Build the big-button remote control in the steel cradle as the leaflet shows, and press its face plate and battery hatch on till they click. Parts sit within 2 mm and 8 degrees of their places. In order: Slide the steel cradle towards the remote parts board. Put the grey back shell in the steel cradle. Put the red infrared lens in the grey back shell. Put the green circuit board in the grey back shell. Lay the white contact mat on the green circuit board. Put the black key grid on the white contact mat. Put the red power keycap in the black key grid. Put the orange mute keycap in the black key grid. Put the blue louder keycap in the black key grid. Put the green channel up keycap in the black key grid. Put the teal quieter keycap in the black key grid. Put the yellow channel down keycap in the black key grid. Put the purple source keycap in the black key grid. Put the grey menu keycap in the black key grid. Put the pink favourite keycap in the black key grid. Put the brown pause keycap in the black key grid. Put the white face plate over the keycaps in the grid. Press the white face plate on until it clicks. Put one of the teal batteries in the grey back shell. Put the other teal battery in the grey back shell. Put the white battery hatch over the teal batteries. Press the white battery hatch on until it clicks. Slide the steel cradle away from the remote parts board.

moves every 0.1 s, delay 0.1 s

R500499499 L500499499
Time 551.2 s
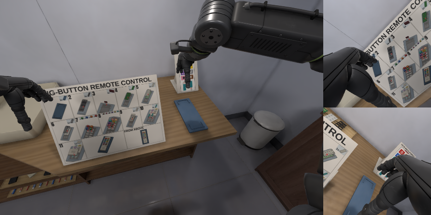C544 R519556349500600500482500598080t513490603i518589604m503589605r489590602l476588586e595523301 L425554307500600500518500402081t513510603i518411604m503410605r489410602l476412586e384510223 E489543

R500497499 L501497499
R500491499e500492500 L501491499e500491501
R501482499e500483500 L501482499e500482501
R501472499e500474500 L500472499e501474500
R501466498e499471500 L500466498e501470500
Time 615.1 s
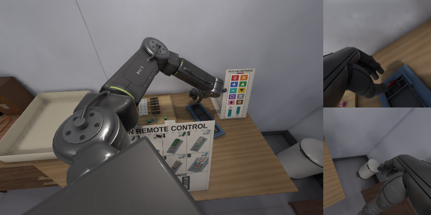C550 R615554268500600500580500560080t513490603i518589604m503589605r489590602l476588586e605521178 L551632379500600500534500406019t513478605i520442607m505450603r492467556l482467550e492552351 E553549

Lt500529498i493474497m501510465
Li495484497m501502476
Li496493498
Lm500500496
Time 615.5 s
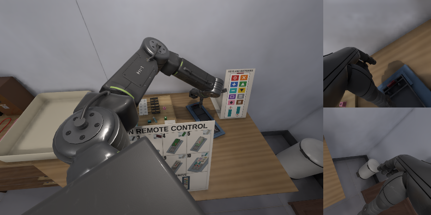C550 R615554268500600500580500560080t513490603i518589604m503589605r489590602l476588586e605521178 L551632379500600500534500406058t512508604i514412604m505464565r492467556l482467550e492552351 E553549

Lm500500498
hold
L495499499500502500500t500492500i500505501
Re500500502 L487498499500506500500t500489497i500510498e488494503
L474498498500514500500t500486491i500511495
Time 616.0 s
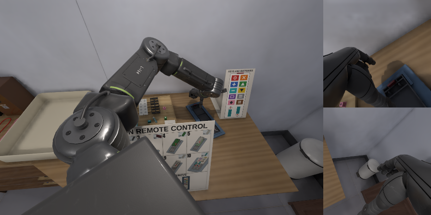C550 R615554268500600500580500560080t513490603i518589604m503589605r489590602l476588586e605521178 L550632379500600500533500406054t512506604i513414605m505464562r492467556l482467550e491552351 E553549

L456499497500523500500t500488487i500512488
L440502496500532500500t501492495i500506497
Re500500500 L427504494499538500500t500495500i500506498m500500498r500499498l500500499e395509498
L420505492499543500500t500499498i500502496m500499500r500499500l500501500e381517484
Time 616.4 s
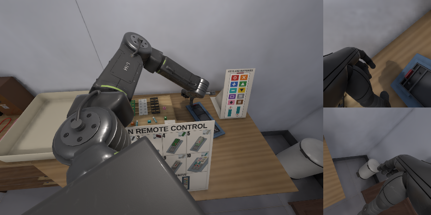C550 R615554268500600500580500560080t513490603i518589604m503589605r489590602l476588586e605521178 L537632379500600501509501400033t513492594i512428597m505464562r492467556l482467550e477549353 E553549

L415504492500545500500t499500499i500501498m500500501e377519469
L413502494500546500500t500498499i501502500m500500499r500500499l500500499e383513454
L413503494500546500500t500501498i500500497m500500501r500501500l500500501
L415504493500545500500t500500499i500499500l500500501
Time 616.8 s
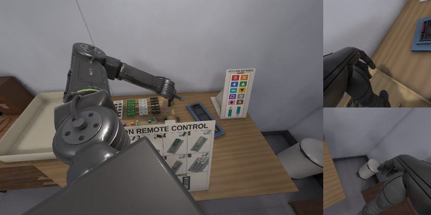C550 R615554268500600500580500560080t513490603i518589604m503589605r489590602l476588586e605521178 L512634377500600499462499407030t513490594i513431596m505463562r492466555l482467549e441554346 E553549

L420504493500543499500t500498499i500502499m500500499r500500499l500500499
Re500499501 L426503494500540499500t500500499i500499500m500501500r500500501l501500500e454479458
Re501503501 L435501497501534498500t500498499i500503498m500500499r500499500l500500499e473470474
L444499501502529499500t500496499i500504498m500500498r500499498l500499498
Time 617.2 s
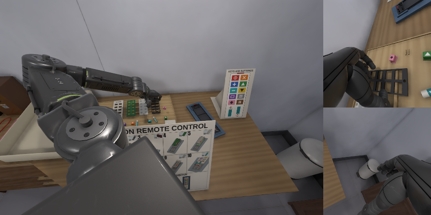C550 R615554268500600500580500560080t513490603i518589604m503589605r489590602l476588586e606521179 L488636374499600498425498434029t513489592i513431594m505464562r492466555l482467549e417553330 E553549

L451498503502524499500t500494499i501506498m500500497r500500497l501500498
L454499502502523500500t500503499i500497498m500500501r500500501l500500501
L450501499501527499500r500500502
L445503496500531499500t500505500i499495500r500500502
